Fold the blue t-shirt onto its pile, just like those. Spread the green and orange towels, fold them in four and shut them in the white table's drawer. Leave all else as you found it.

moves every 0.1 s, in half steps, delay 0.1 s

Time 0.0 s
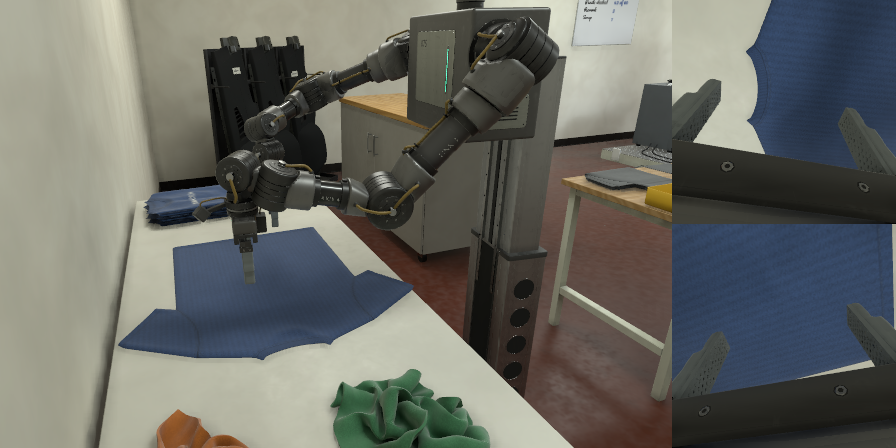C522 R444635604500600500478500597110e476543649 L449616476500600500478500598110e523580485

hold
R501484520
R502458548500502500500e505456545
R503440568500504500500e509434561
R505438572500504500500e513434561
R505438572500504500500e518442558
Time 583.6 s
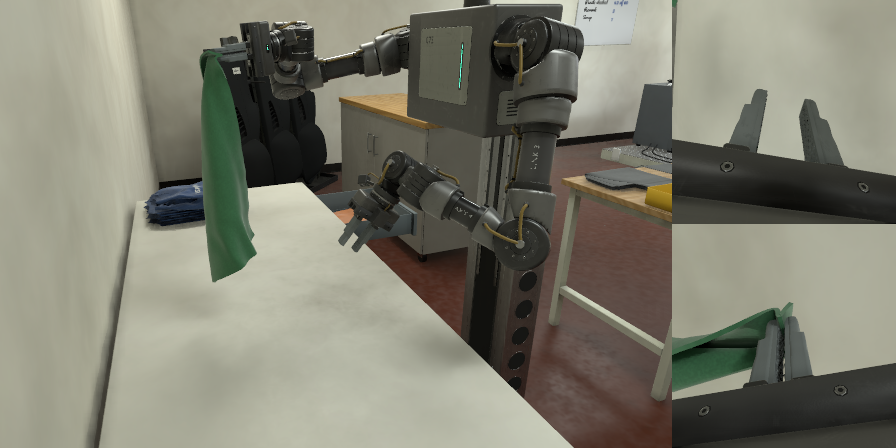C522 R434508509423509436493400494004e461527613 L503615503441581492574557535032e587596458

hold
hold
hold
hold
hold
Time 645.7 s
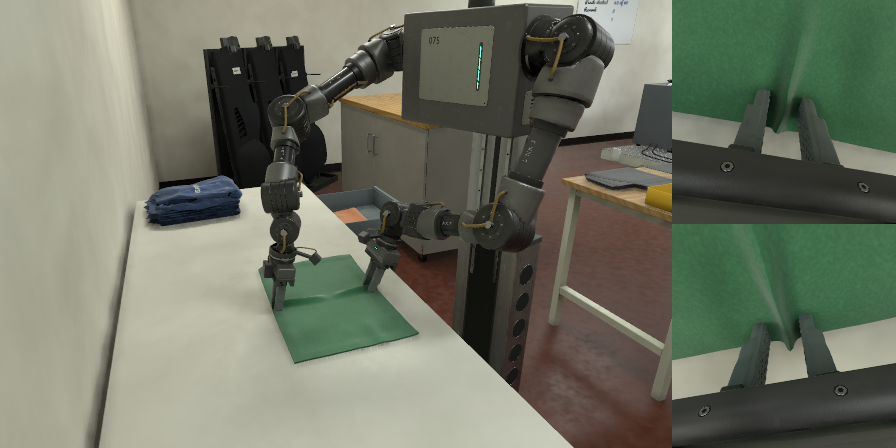C522 R456662514484598494532500405029e466550562 L517661534464593488468500595027e585597482

R498508501500500500492 L501508497502500499490
L499508498502500499490
R498508501500500500492 L499508498499500498490
L499508498499500498504
hold
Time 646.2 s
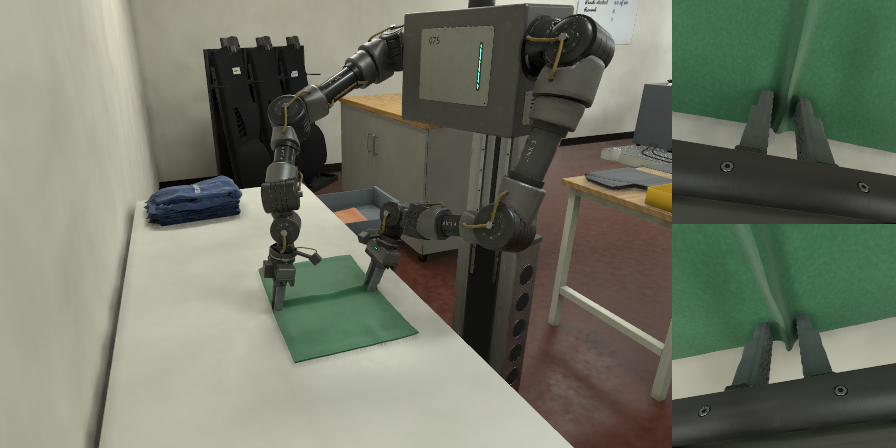C522 R456661514483598494532500405023e466550562 L517661534464593488468500595021e586597482

hold
R499508503502500499494 L500508496500500500490
L501508497500500500490
hold
L499508498499500498503
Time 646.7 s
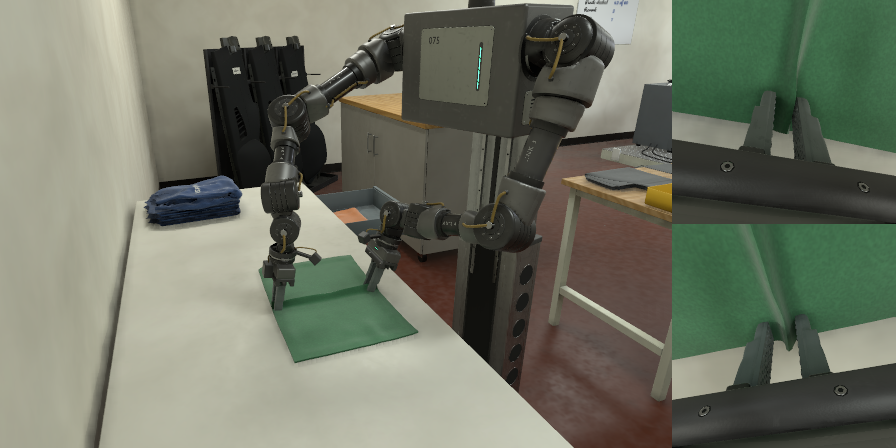C522 R456662514484598494532500405017e466550562 L517661534464593488468499595016e586597482

R498508501500500500493 L499508498499500498496
hold
R500508500
hold
hold
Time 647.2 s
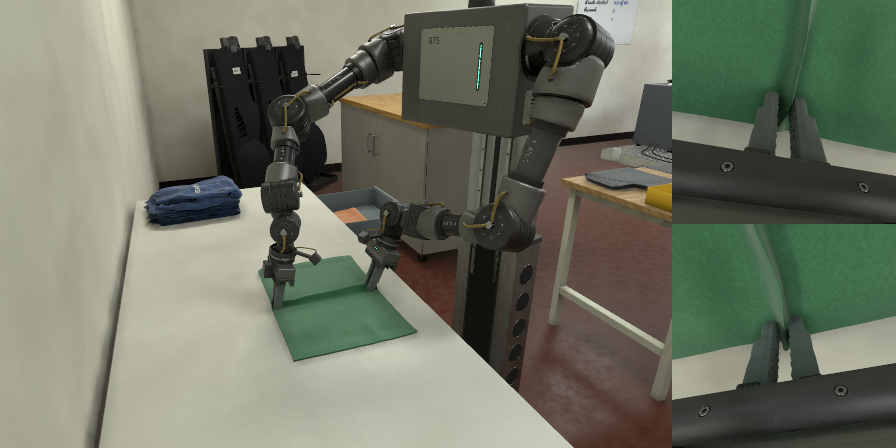C522 R456662514484598494532500405012e466550562 L517661534464593488468500595012e586597482

hold
R498508501500500500495 L499508498499500498495
hold
hold
hold
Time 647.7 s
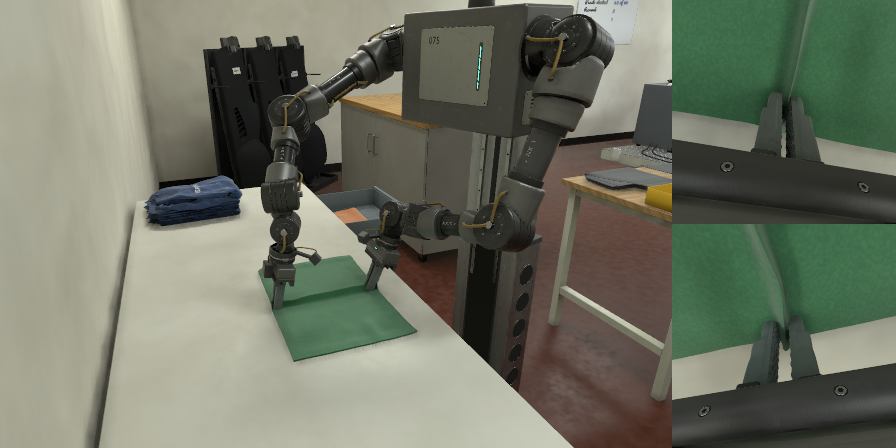C522 R456661514483598494532500405009e466550562 L517661534464593488468500595006e586597483

R499508503
hold
L500508496
R499508503500500500490 L500508496500500500500
hold
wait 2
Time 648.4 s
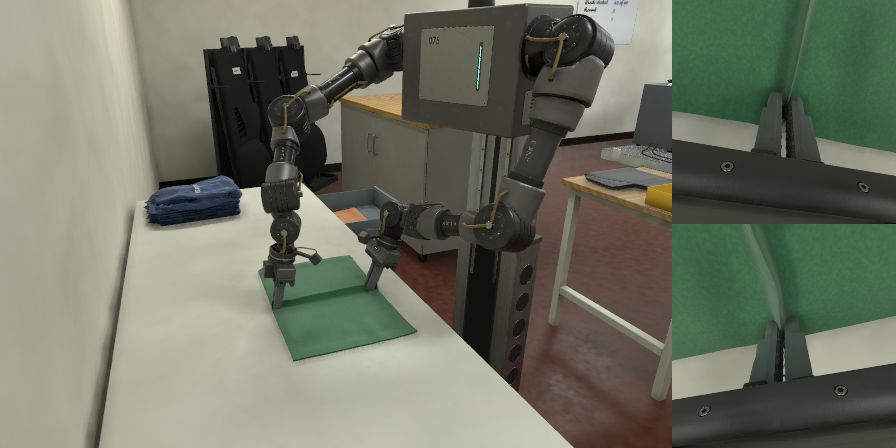C522 R456662514483598494532499405004e466550562 L517661534464593488468499595006e586597482

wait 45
R496490500499502498500 L501488488496502497500
R489470497497504499500 L500470482495504498500
R487456491495506498500 L496458479495506498500
R491452491495506498500 L497454481495506498500
R492450493495506498500 L498452483495506498500
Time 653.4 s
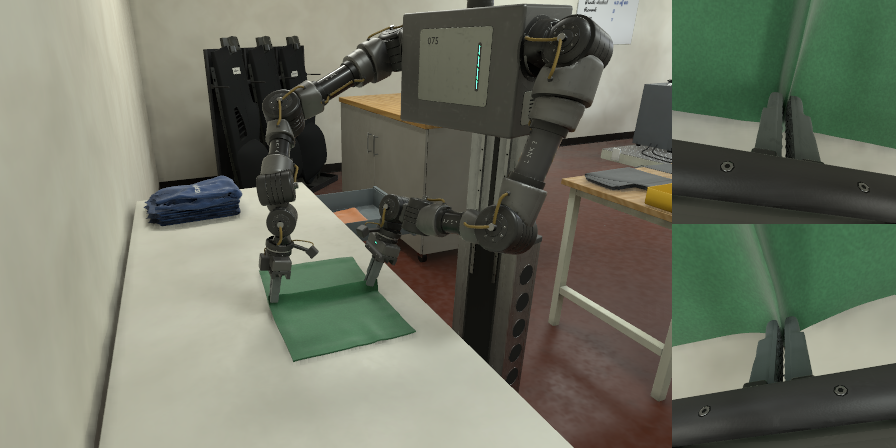C522 R455655513484598492529497404004e463547564 L516655531465593487471503596006e586597480

R490452494495506498500 L498452483493506499500
R489452492495506498500 L498454483493506499500
R489454492495506498500 L498456483495506498500
R489454492493506499500e482466514 L499456480494506496500
R492454493493506499500 L502458477492506497500
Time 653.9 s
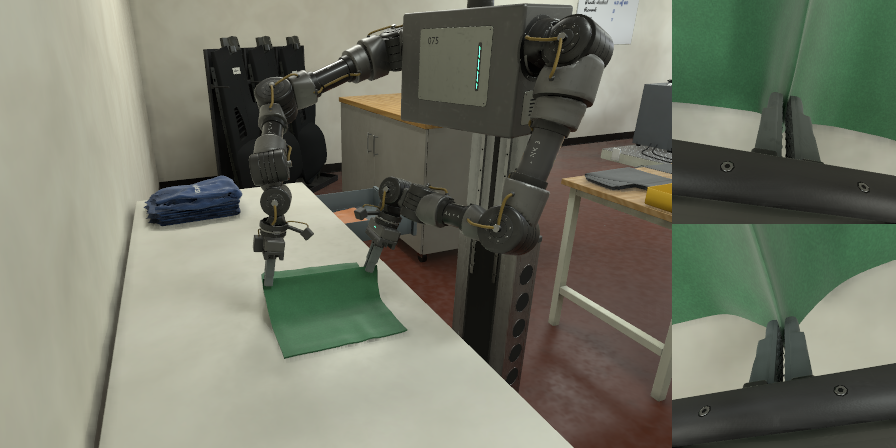C522 R452642511485598488524492403004e458539568 L516642526465592484476508597005e587596477

R488456490489512497500 L496458462490512498500
R486460485485518497500 L490460445487518500500
R484462486483522497500 L486462433484522499500
R486464485482522496500 L483462432482522500500
R486462487482522496500 L485462431482522500500
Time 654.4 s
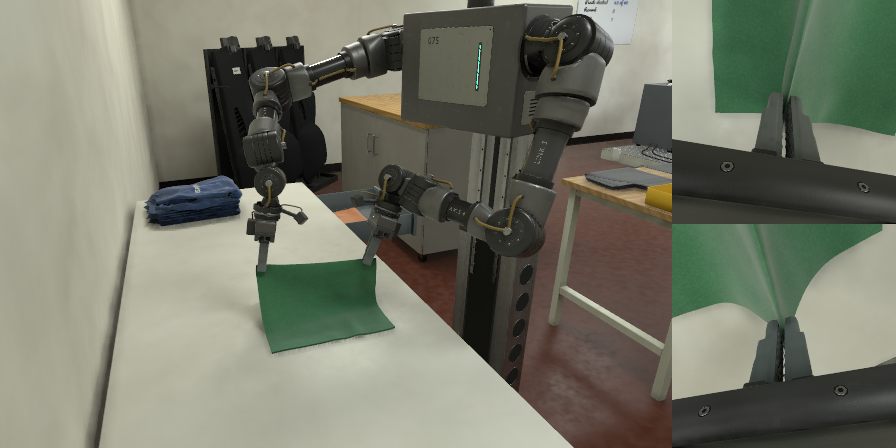C522 R449631508485597479511480403004e454532574 L514631513463591479491519598005e588596473

R487460488482522496500 L486464433482522500500
R486460487482522496500 L486464433482522500500
R486460487482522496500 L483460432483522502500
R487462484484520495500 L483460432483522502500
R487462484482520496500 L483462432484522499500
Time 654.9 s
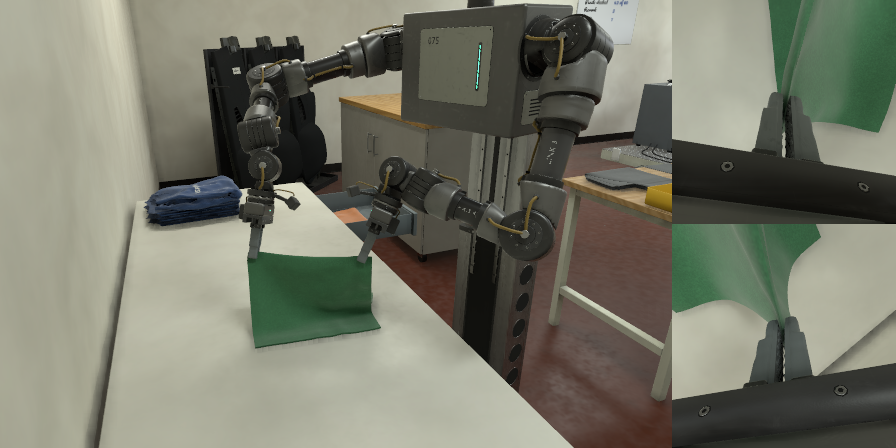C522 R446621504484593467491465407004e451530582 L510621496458587473510534593005e592594465

R487462484482522496500 L483462432482522500500
R486460485483522497500 L482460435482522500500
R486460485483522497500 L482460433482522500500
R486462487483522497500 L483464432483522502500
R492470484482520500500e497498517 L481472431483520506500
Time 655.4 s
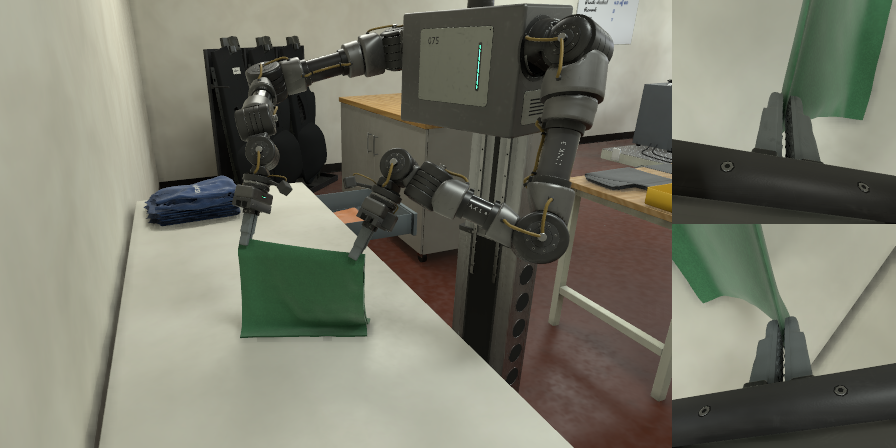C522 R443611500480588457472452416004e450528588 L505611478452582470529547583005e595594462

R494480480480520506500e500506513 L475482434482520509500
R496486479479518508500 L472486436483520511500
R499488480480518510500 L470486437481522512500
R502486481480518510500 L470484437481522512500
R503486480478518509500 L469484435484520513500
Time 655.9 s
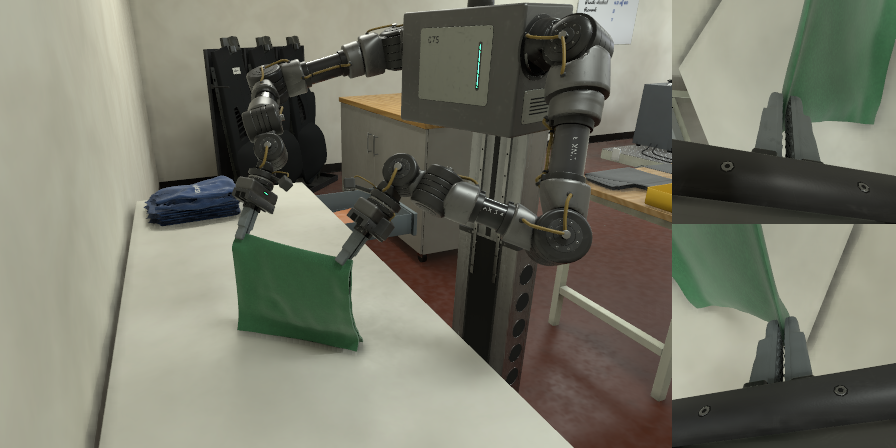C522 R442606495468578447463438431004e450530591 L498606461439572468539563568005e599589451

R503486480478518509500 L470486437484520513500
R503486480479516508500 L471486439484522513500
R503484479479516508500 L471484439484522513500
R503484480479516508500 L470484441484522513500
R503484483479518508500 L469482439484522513500e512460453
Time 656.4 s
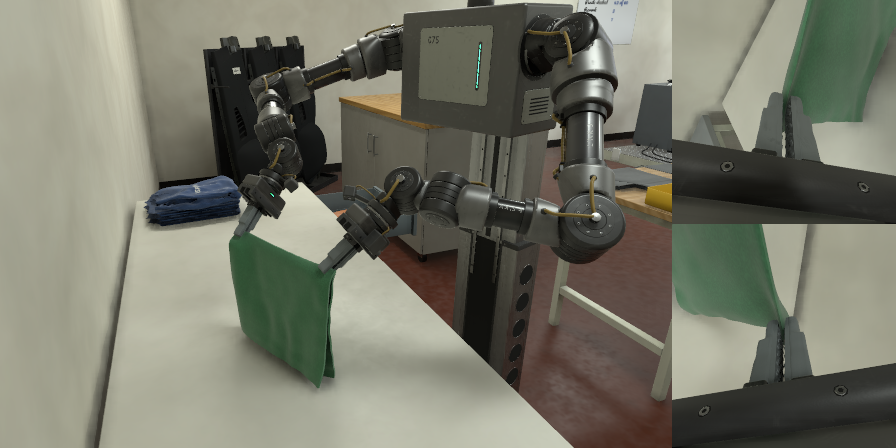C522 R443602489454565440459424450004e451537592 L490602445426560471543576549005e602578434

R503484483479518511500 L469484439484522513500e510462459
R503482483479518511500 L470486441484522513500
R501484484479516508500 L475488446484520513500
R500488491487510505500 L485492463488512508500
hold
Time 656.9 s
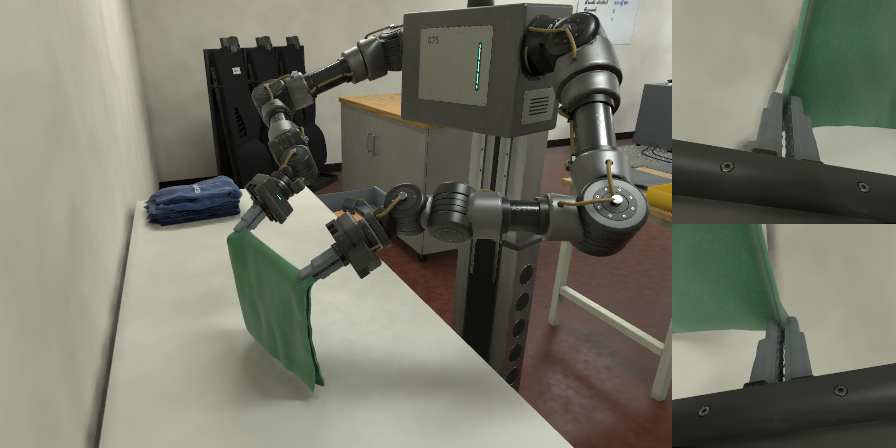C522 R444598484441550437458414470004e453541588 L482598431415548479542586529005e604570425

hold
hold
hold
R496500502501502502500
hold
